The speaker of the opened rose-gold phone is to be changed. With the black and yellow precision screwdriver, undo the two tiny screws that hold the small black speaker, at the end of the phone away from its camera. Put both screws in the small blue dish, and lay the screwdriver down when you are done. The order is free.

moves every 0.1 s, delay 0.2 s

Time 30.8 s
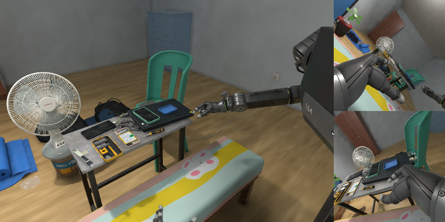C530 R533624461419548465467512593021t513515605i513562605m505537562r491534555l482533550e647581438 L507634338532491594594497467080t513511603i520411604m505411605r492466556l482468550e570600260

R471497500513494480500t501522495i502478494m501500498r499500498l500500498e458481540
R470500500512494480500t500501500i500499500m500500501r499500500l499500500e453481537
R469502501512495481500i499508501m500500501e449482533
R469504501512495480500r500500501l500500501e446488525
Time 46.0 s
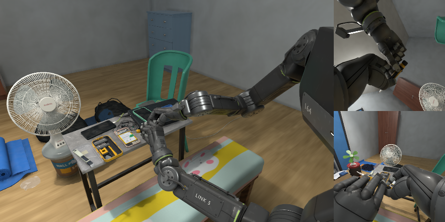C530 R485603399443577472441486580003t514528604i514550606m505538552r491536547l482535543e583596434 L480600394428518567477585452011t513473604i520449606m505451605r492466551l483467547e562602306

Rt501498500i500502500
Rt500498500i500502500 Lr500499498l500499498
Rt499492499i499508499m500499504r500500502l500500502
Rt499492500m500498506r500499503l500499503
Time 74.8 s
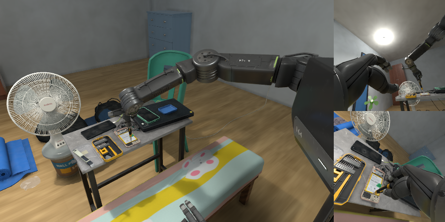C530 R458621433503600506464495593006t512529604i520547605m505549605r492536546l481535542e535554428 L515620332456518588543590502041t512487605i520434606m505434605r492466555l482467550e590611243

hold
hold
R501500501
R501501501
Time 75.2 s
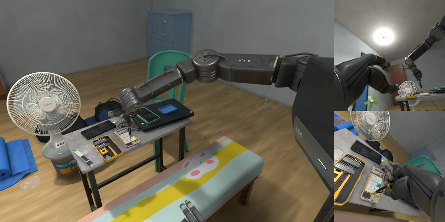C530 R458621434503600506464495593006t512530604i519548605m505549605r492536546l481535542e535554428 L515621332456518588543590502041t512487605i520434606m505434605r492466555l482467550e590611243

R501502501
R501502500
R501502500
R501502500
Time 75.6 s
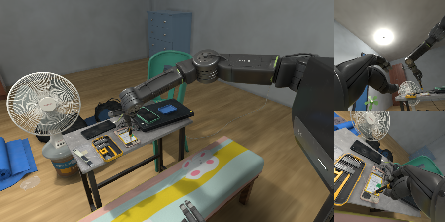C530 R458622434504600506464495593006t512530604i519548605m505549605r492536546l481535542e535554428 L515620332456518588543590502041t512487605i520434606m505434605r492466555l482467550e590611243

R501502500
R501502500t501515495i499494498
Rt501517493i499493497m500491495
Rt502519493i499492497m500490495
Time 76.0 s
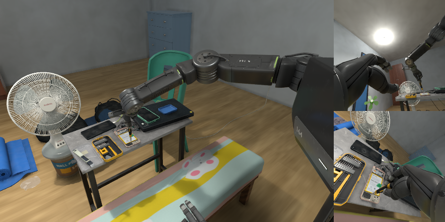C530 R458622434503600506464495593006t512530604i519548605m505549605r492536546l481535542e535555428 L515620332456518588543590502041t512487605i520434606m505434605r492466555l482467550e590611243

hold
hold
hold
hold
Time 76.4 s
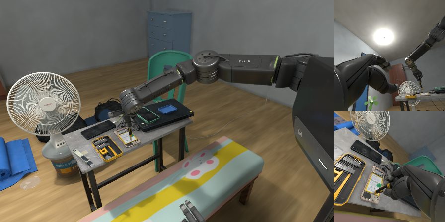C530 R458622434503600506464495593006t512530604i520548605m506550605r492536546l481535542e535555428 L515620332456518588543590502041t512487605i520434606m505434605r492466555l482467550e590611243

hold
R501501500500486500500e507494513
R502501500500471500500
R503501500500460500500
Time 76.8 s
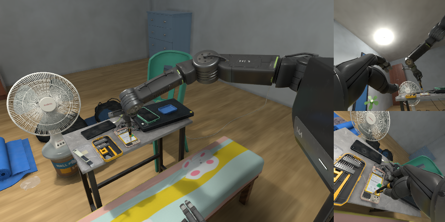C530 R458622434503600506464495593006t512530604i520548605m506550605r492536546l481535542e535555428 L515620332456518588543590502041t512487605i520434606m505434605r492466555l482467550e590611243

R503501500499457500500e522489536
R503501500499456500500
R502501500499455500500
R502501500499455500500
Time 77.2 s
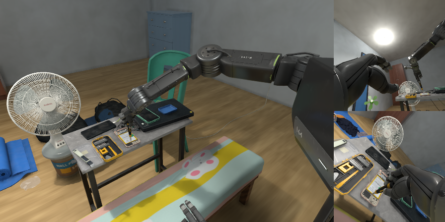C530 R458622434501600508432495573005t512531604i520548605m506550605r492536546l481535542e540551437 L515620332456518588543590502041t512487605i520434606m505434605r492466555l482467550e590611243

R503501501499455500500e519498522 Le501500500
R503501501499455500500
R503501501499455500500
R501501501499456501500
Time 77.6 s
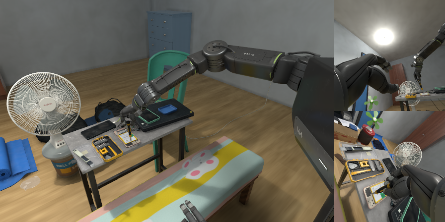C530 R458622434498600507405496530005t512531604i520548605m506550605r492536546l481535542e547550446 L515620332456518588543590502041t512487605i520434606m505434605r492466555l482467550e590611243

R501501502500456501500
R500501502500456502500
R501500502499455501500t503518493i498491497
R501500502499455501500
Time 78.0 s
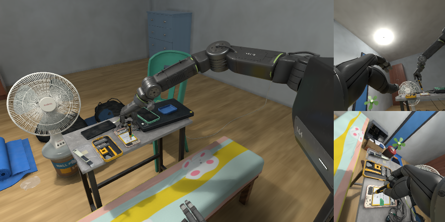C530 R458622434496600505402497480006t512531604i520548605m506550605r492536546l481535542e551553450 L515620332456518588543590502041t512487605i520434606m505434605r492466555l482467550e590611243

R501500501498457501500
R502498499498469501500
R502495498498486501500
R502495499500512500500e508491511
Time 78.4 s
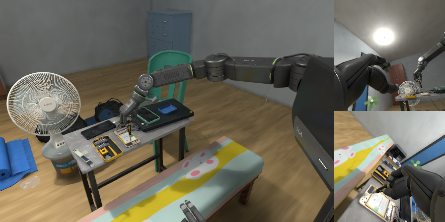C530 R458622435494600503424497435006t513530604i521548605m506550605r492536546l481535542e548562446 L515620332456518588543590502041t512487605i520434606m505434605r492466555l482467550e590611243

R501496499501535500500t501512495i498494497m499492496e519480524
R501497498500546501500t502513495i498493497m499491496e517469523
R502499497499548502500t502515494i497492497
R502499496498546502500t502518493i497491497m499490495e501466503
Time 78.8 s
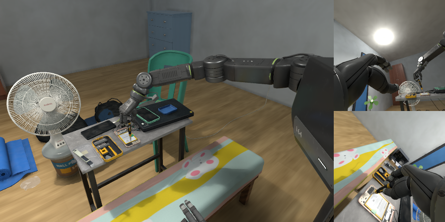C530 R458621435494600503422497437006t513530604i521548605m506550605r492536546l481535542e549561447 L515620332456518588543590502041t512487605i520434606m505434605r492466555l482467550e590611243

R502499497498546501500e497478498
R501498498499547501500
R499497499500551502500i499490496
R498497499501555502500e480497478
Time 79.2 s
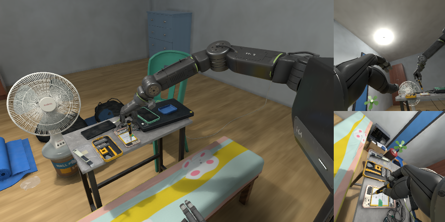C530 R458622434496600505401497487005t514531604i519549605m504549604r492536546l481535542e551551450 L515620332456518588543590502041t512487605i520434606m505434605r492466555l482467550e590611243

R498497500501559502500
R498498500501560501500
R499499500501560501500e467506454
R500501499501558500500
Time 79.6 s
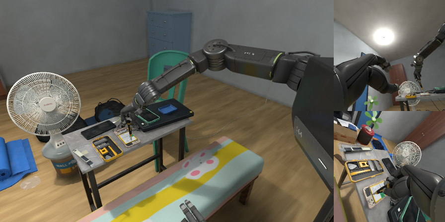C530 R458621434499600506411496545005t514531604i520548605m504548604r492536546l481535542e546549445 L515620332456518588543590502041t512487605i520434606m505434605r492466555l482467550e590611243

R501499498501543500500t500518493
R502499497501525500500
hold
Rt499515494m501493497
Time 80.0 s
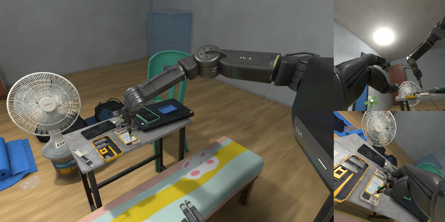C530 R457621434502600507455495589005t514531604i520548605m504548604r492536546l481535542e536552430 L515621332456518588543590502041t512487605i520434606m505434605r492466555l482467550e590611243

R502500500t499512495i498493497m501494497
hold
Rm500494497
hold
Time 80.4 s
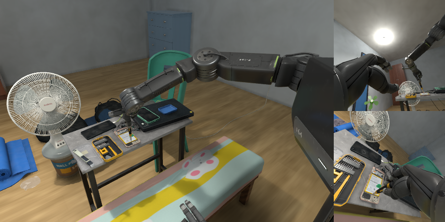C530 R458621434502600507464494593005t513530604i520548605m505549604r492536546l481535542e535553428 L515620332456518588543590502041t512487605i520434606m505434605r492466555l482467550e590611243

R501499500
hold
hold
R501500499
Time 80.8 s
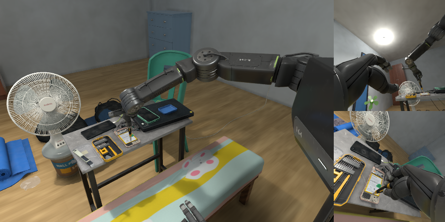C530 R458621434502600507464494593006t513530604i520548605m505549604r492536546l481535542e535553428 L515620332456518588543590502041t512487605i520434606m505434605r492466555l482467550e590611243

R500501498
hold
R501502499
R501502500
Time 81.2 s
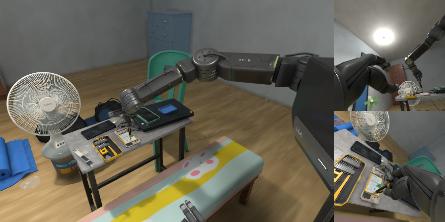C530 R458622434502600507464494593006t512530604i520548605m505549604r492536546l481535542e535553427 L515620332456518588543590502041t512487605i520434606m505434605r492466555l482467550e590611243

R501502500
R501502500
hold
Rt501514495i498493498m500492497
